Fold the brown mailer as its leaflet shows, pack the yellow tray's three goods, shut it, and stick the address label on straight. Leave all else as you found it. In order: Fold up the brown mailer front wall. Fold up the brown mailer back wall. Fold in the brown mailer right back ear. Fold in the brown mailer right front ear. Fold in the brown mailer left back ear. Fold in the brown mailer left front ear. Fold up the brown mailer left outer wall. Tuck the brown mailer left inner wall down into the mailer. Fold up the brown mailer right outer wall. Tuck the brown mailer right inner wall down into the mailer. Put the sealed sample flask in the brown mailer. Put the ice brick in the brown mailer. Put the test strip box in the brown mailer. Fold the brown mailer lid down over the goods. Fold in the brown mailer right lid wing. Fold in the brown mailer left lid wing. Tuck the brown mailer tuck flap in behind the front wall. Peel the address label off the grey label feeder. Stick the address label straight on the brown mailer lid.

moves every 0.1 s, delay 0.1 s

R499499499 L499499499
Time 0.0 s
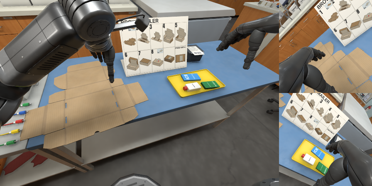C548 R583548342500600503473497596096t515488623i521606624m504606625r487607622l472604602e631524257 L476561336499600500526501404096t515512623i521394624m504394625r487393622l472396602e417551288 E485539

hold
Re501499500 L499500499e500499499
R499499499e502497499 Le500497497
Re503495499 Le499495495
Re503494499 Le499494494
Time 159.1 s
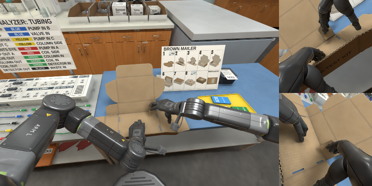C547 R530635336495599516425486565096t515488623i522608623m504607626r487607622l472604602e620578282 L505646313513597520501520402096t515513623i521394624m504393625r488393622l472397603e428581307 E497546

hold
hold
Ri499499500 Lm501513504
hold
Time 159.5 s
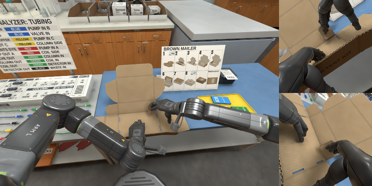C547 R530635336495599516425486565096t515488623i521606624m504607626r487607622l472604602e620578282 L505646313513597520501520402096t515513623i521394624m504393625r488393622l472397603e428581307 E497546

hold
Lm501513503
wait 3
Ri501501499
Ri501500500
Ri501498501 Lm500512502
Ri500495502
hold
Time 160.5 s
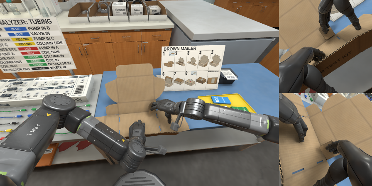C547 R530635336495599516425486565096t515488623i521604624m504607626r487607622l472604602e620578282 L505646313513597520502520402096t515513623i521394624m504394626r488393622l472397603e428581307 E497546

hold
Ri500503499
Ri500505499
hold
R503500500500498500500i500503499
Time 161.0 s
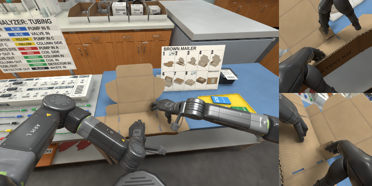C547 R530635336495599516425486565096t515488623i521604625m504606626r487607622l472604602e620578282 L505646313513597520501520402096t515513623i521394624m504394625r488393622l472397603e428581307 E497546

R514500499499493501500i500502499
R525500498498488501500i500502499
R530501498498486501500
R531501498499486502500
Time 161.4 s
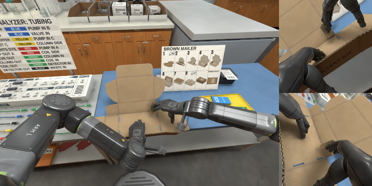C547 R534635335493599514420486558096t515488623i521606624m504606626r487607622l472604602e623574279 L505646313513597520501520402096t515513623i521394624m504394625r488393622l472397603e428581307 E497546

R532502497499487502500i500500501
R534503496500488502500
R533505494500487502500
R531505493500487503500
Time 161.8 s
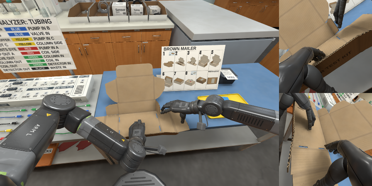C547 R549636333488599512410484541096t515488623i521606624m504606626r487607622l472604602e630566270 L505646313513597520501520402096t515513623i521394624m504394625r488393622l472397603e428581307 E497546

R529505490499488503500 Lm501512503
R527504487499490503500
R525504484499491503500
R523504482499491502500
